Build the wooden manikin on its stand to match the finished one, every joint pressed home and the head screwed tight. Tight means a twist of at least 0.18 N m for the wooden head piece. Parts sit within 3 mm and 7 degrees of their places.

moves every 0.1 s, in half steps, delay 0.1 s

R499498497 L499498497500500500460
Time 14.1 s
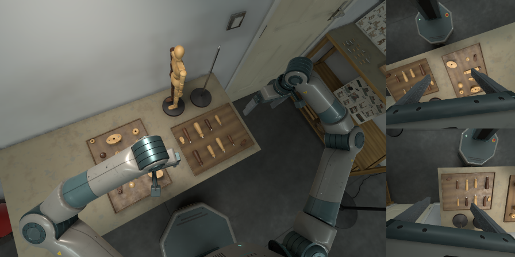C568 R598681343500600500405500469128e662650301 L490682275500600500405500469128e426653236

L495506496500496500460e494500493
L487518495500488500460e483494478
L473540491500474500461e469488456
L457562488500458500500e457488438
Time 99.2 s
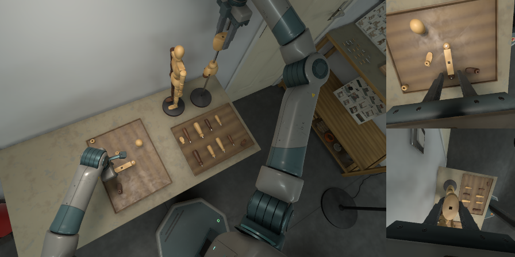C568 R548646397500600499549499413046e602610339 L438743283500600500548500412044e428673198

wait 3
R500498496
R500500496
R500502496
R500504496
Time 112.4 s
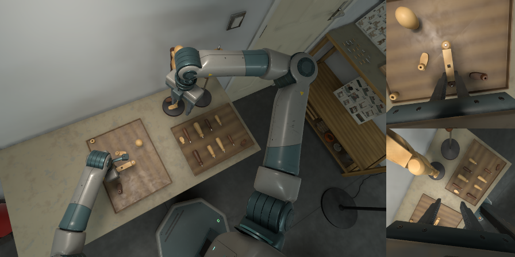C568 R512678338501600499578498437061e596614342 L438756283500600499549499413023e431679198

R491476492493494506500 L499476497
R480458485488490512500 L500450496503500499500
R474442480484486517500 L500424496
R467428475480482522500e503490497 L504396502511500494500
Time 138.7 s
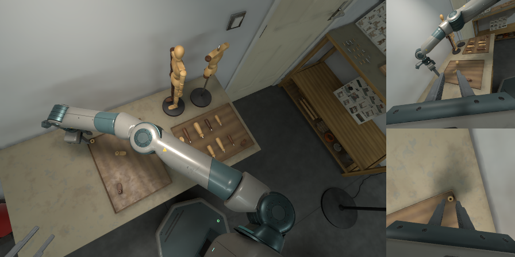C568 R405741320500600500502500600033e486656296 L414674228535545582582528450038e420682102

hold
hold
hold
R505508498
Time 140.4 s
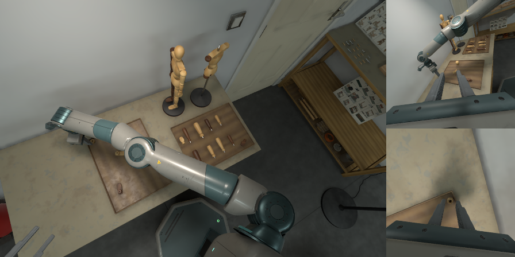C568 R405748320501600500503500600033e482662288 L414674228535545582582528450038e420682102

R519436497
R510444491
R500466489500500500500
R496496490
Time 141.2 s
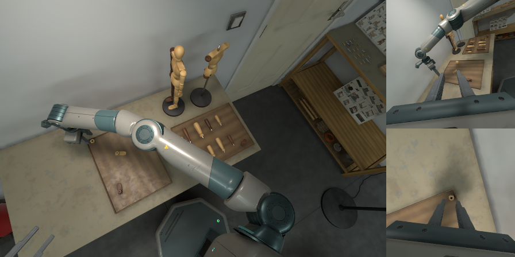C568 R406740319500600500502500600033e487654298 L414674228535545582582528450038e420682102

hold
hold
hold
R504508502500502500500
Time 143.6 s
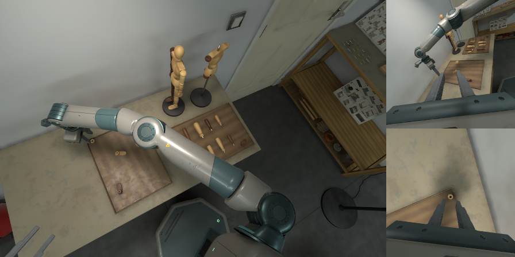C568 R406739320500600500503500600033e488653300 L414673228535545582582528450038e420682102

R505508498
hold
hold
hold
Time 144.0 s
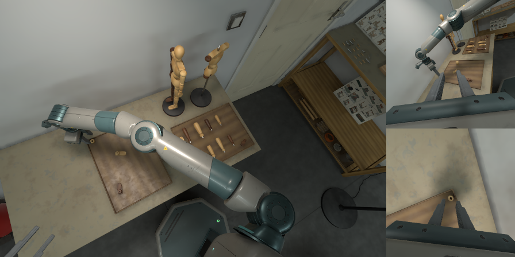C568 R406741320500600500503500600033e487655298 L414674228535545582582528450038e420682102

hold
R504508500
R504522500
R503540499500498500500
R506548496e466560422
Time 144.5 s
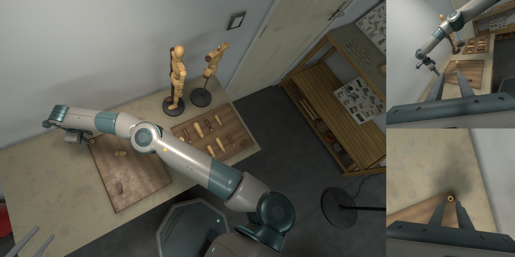C568 R405742320500600500504500600033e486657296 L414673228535545582582528450038e420682102

R507538494e474548433
R510520496e487528464
Re494512484
hold
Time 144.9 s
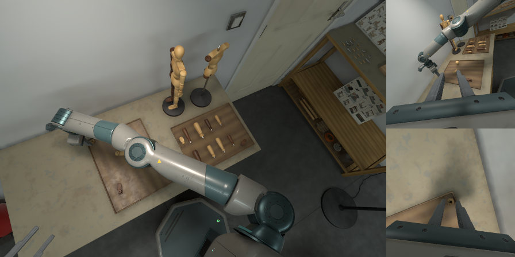C568 R405749320500600500503500600033e482664286 L414674228535545582582528450038e420682102

hold
hold
hold
hold
hold
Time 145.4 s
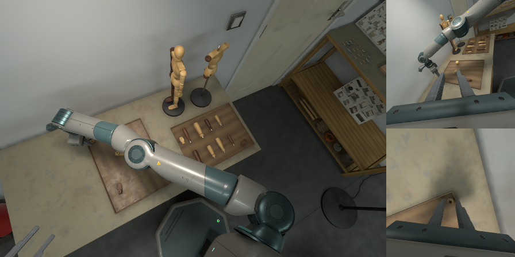C568 R405750320500600500503500600033e482664285 L414674228535545582582528450038e420682102

R510500498 L504502502
R510510498e501518498 L504512502e499516506
R510522496e501530498 L504524502e498528506
R510526496e500534500 L502528501e498532506
R510516498 Le498522506
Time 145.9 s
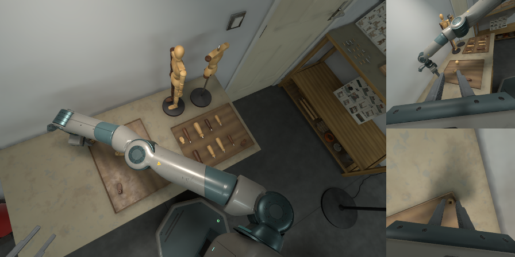C568 R405752320500600500503500600033e481666285 L414676228535545582582528450038e420684102

Re500512500
hold
hold
hold
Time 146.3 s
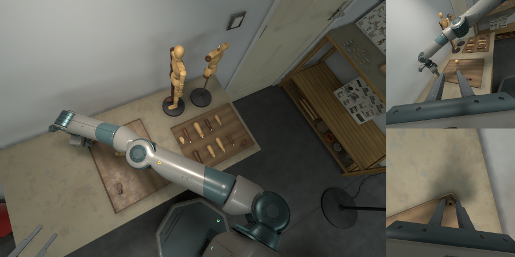C568 R405754320500600500503500600033e482669286 L414678228535545582582528450038e420686102

hold
hold
R510496496499500502483
R510496496e500504500
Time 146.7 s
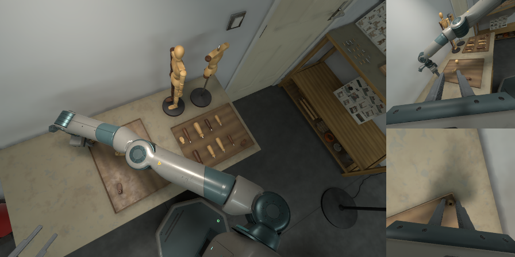C568 R405754320500600500503500600033e482669285 L414678228535545582582528450038e420686102

hold
hold
hold
hold
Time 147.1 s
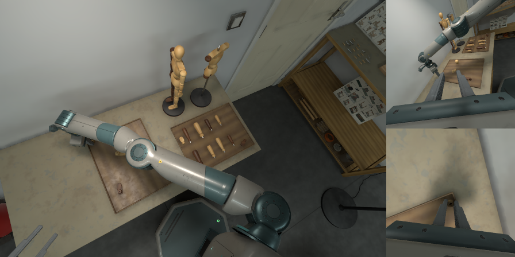C568 R405754320500600500503500600020e482669286 L414678228535545582582528450038e420686102

hold
hold
Re510498524
R514494493
R521494492
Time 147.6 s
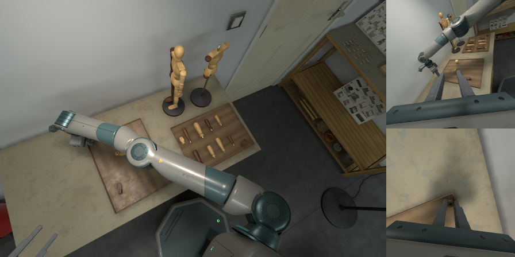C568 R405754320500600500503500600020e482669286 L414678228535545582582528450038e420686102

R530494487
R531496483
R530496480 L504498500
R525498482
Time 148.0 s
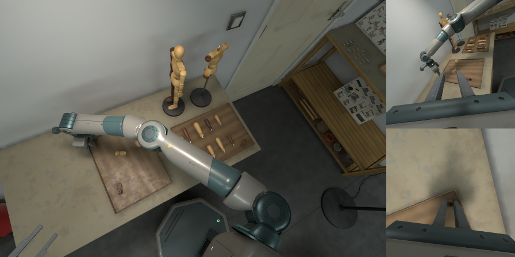C568 R409754318500600501503499600020e490665301 L414678228535545582582528450038e420686102

R518498488
hold
hold
hold
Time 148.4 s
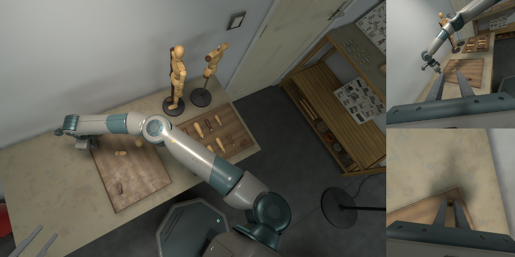C568 R411754316500600500503500600020e493664306 L414678228535545582582528450038e420686102

hold
hold
hold
R503498499
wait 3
R502498501500500500515
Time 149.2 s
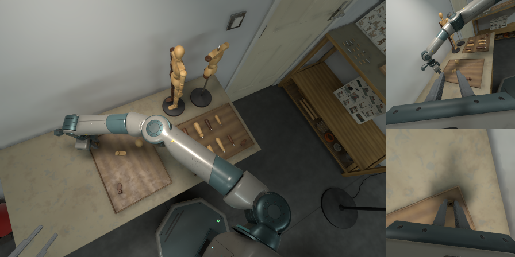C568 R411754316500600500503500600020e493664306 L414678228535545582582528450038e420686102

R502498501500500500513
hold
R504496500
hold
hold
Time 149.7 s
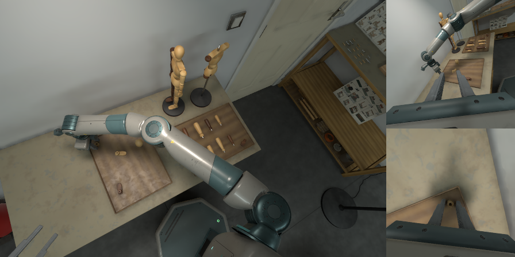C568 R410754316500600500503500600033e493664305 L414678228535545582582528450038e420686102

hold
R504500500
R504502500
R504506500
R504508500
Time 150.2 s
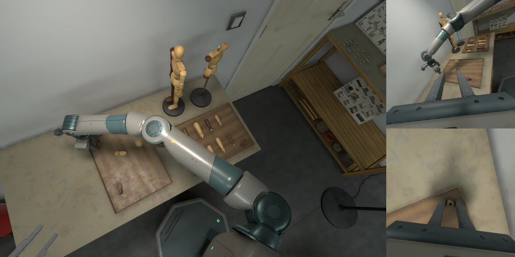C568 R410754316500600500503500600033e493664305 L414678228535545582582528450038e420686102

R506506501500502500500
R506504501
R504502500
hold
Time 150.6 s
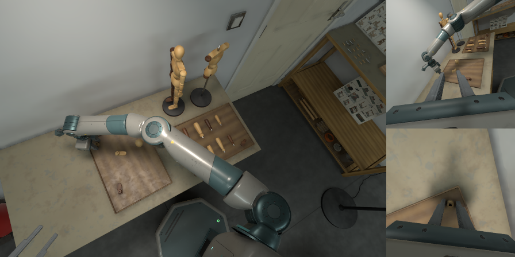C568 R411756316500600500503500600033e493665305 L414678228535545582582528450038e420686102

hold
R504498500
hold
hold
R504498500500500500466
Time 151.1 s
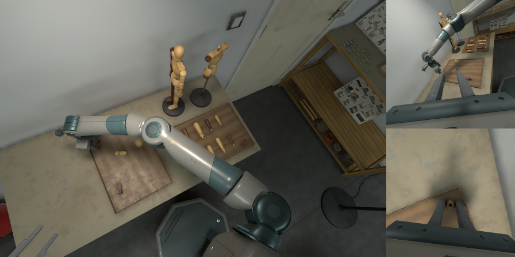C568 R411756316500600500503500600033e493665305 L414678228535545582582528450038e420686102

hold
hold
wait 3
R504488500
R504476500
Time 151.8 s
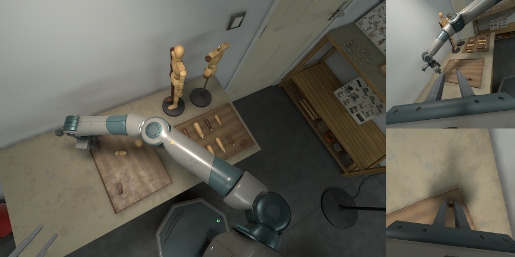C568 R411756316500600500503500600020e493665305 L414678228535545582582528450038e420686102

R504450502
R506428502
R515404506
R530390506500498500500
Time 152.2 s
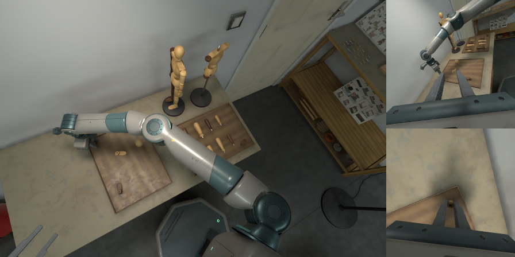C568 R411750316500600500503500600020e494661307 L414678228535545582582528450038e420686102

R552388511502496501500
R570394515
R584398518499496502500
R594398520499496502500
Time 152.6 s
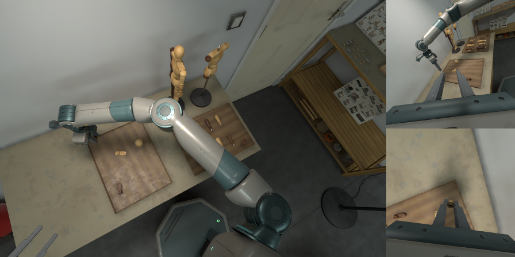C568 R417732318499600502502498600020e502649318 L414678228535545582582528450038e420686102

R596398524502494501500
R597398526502494501500
R599400527
R599400529500494500500
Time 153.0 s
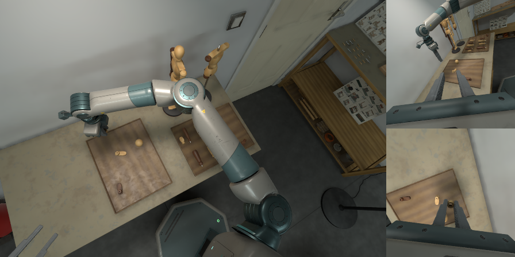C568 R432715322497600503499497600020e519638330 L414678228535545582582528450038e420686102

R598402531503494499500
R597404533503494499500
R596406534503494499500
R596406534500492500500
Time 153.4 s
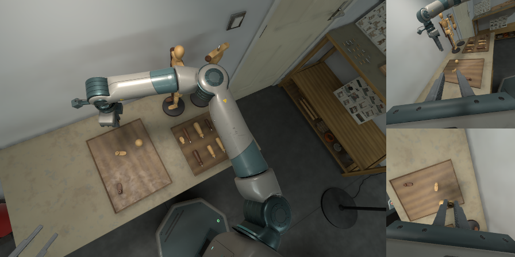C568 R448699327496600504496496600020e535629337 L414678228535545582582528450038e420686102

R595404536500492500500
R597402537502492501500
R596402541503492499500
R596404545503492499500
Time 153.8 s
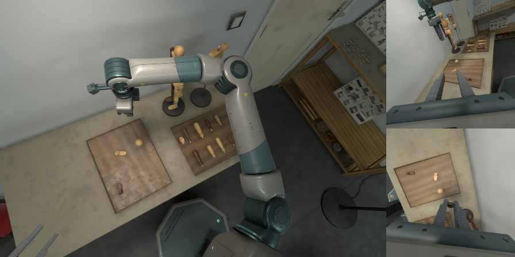C568 R463683334495600505491495599020e551623342 L414678228535545582582528450038e420686102

R594408549501492498500
R596412550501490498500
R595416553503490499500
R595416558503490499500e571480497
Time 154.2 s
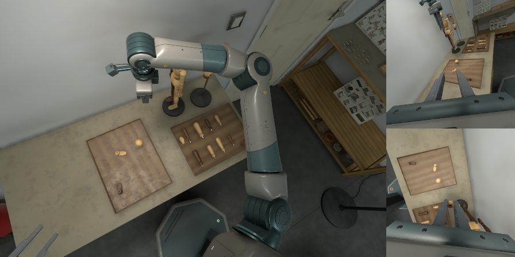C568 R479667342495600505486494599020e565619343 L414678228535545582582528450038e420686102

R598418561503490499500
R600420562503488499500e564476492
R600422562503488499500e566466487
R599424564503486499500e562460483
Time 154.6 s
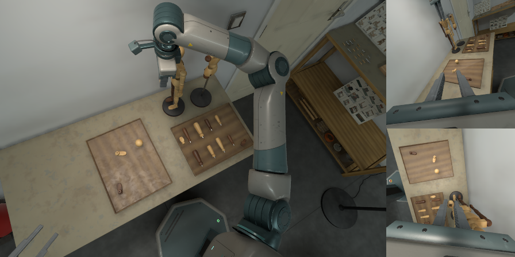C568 R495654353494600506480493598020e578617343 L414678228535545582582528450038e420686102

R595428567501486498500e557456479
R597432569501484498500e551456476
R598438572502484496500e544464479
R602442576502482496500e542470479
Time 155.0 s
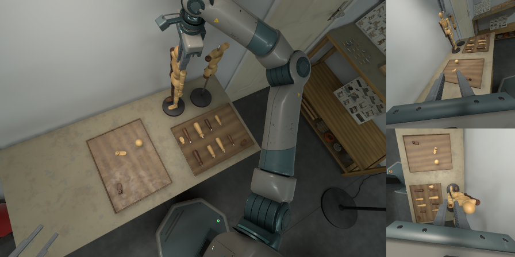C568 R510642364494600506472493596020e589610340 L414678228535545582582528450038e420686102

R605452580502480496500e532480485
R606460584502476496500
R605474586500472496500
R600488586499468493500e502494496
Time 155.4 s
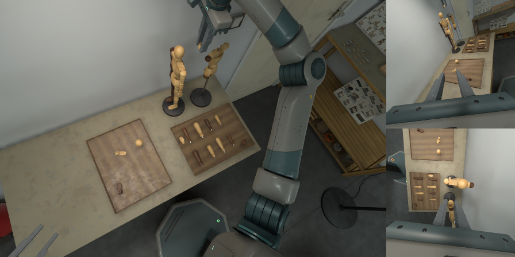C568 R527633378494600505461493592020e596606337 L414678228535545582582528450038e420686102

R592512580497462492500e496494498
R581534571498458490500
R562554553497460492500
R542566533497468492500
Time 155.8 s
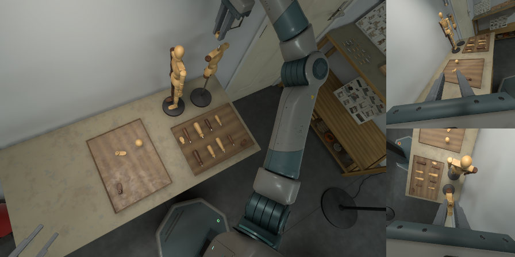C568 R543634393496600502442497582020e597606337 L414678228535545582582528450038e420686102

R523558516498480495500
R511542505
R503522499
R502508496500498500500
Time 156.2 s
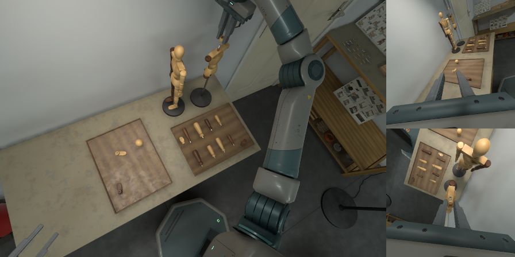C568 R548644398500600500431500572020e599611339 L414678229535545582582528450038e420686102

hold
hold
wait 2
R500498496
R498498495
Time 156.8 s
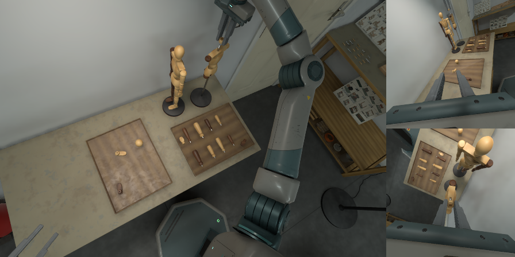C568 R548645398500600500430500572020e600612339 L414678228535545582582528450038e420686102

hold
hold
R500496496
hold
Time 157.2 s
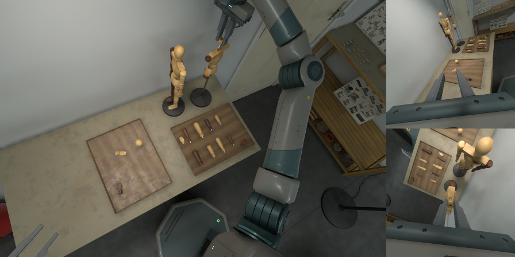C568 R548645397500600500430500572020e599612339 L414678228535545582582528450038e420686102

hold
R502500496
R501504494
R501510494502502501500
R501512494
R502512494
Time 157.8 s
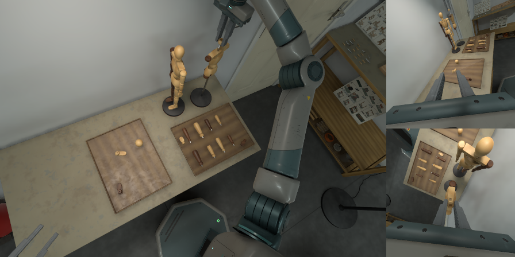C568 R548646397500600500430500572020e600613339 L414678228535545582582528450038e420686102

R502512494
R502512494
R502512494
R502512496
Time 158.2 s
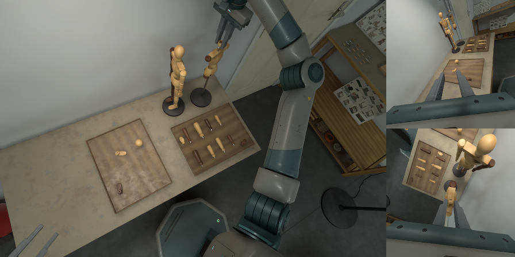C568 R548649397500600500431499572020e602615339 L414678228535545582582528450038e420686102

R502512496
R502512496
R502512496
R502508496
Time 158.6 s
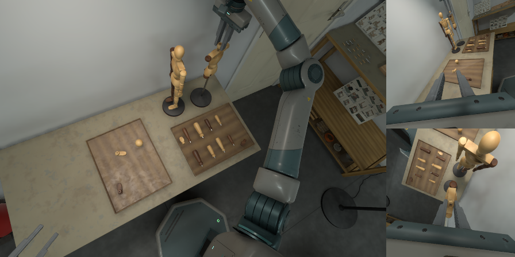C568 R548651397500600500431500572020e603616340 L414678228535545582582528450038e420686102

R501504498
hold
hold
hold
R502500496503500499500
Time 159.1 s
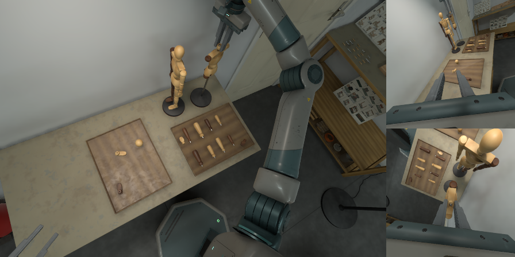C568 R548652397500600500431500572020e603617340 L414678228535545582582528450038e420686102

R502500496507500499500
R502498496511500500500
R502498496511500500500
R502500496509500499500
